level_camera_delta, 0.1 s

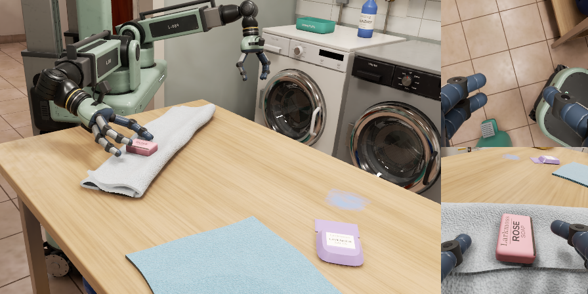R -173 413 912, 85 38 -37, -33 -17 -93, 98, tips 0 -56 145, 12 46 147, -12 72 144. L 150 448 1628, 14 94 -32, -92 0 -39, 60, tips 0 39 145, 12 -38 147, -12 -37 147. Camera 452, 2 42 91, 100 -5 0

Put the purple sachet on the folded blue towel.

R512477495499501499502t500499500i500500500m500504499 L500500500500500500501t500500500i500500500m500500500
